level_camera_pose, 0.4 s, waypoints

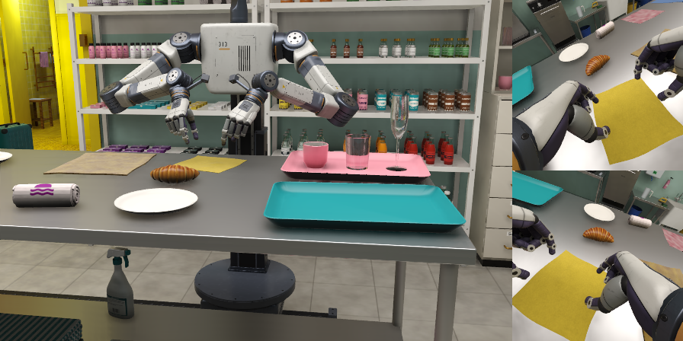R -216 304 1692, 33 94 -9, -30 1 -96, 36, tips 15 12 124, 15 82 125, 6 43 74, -10 40 66, -21 39 59. L -89 303 1655, -32 94 13, 40 0 92, 36, tips 15 -12 124, 15 -81 125, 6 -43 75, -10 -40 66, -21 -39 59. Base. Camera 1288, 0 24 97, 100 1 0
R446576673533594491470501404036t500500500i500500500m500500500r500500500l500500500 L478576664468594513540500592036t500500500i500500500m500500500r500500500l500500500 B500500500

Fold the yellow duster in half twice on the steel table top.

R444578677531594485458499409036l501501499 L474578663469594514541500591036
